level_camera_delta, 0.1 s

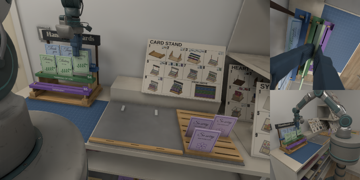R -293 218 812, 1 100 -1, -13 -1 -99, 4. Base. Camera 478, 4 45 89, 100 -8 0

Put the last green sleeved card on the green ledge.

R496520503501500501496 B500500500
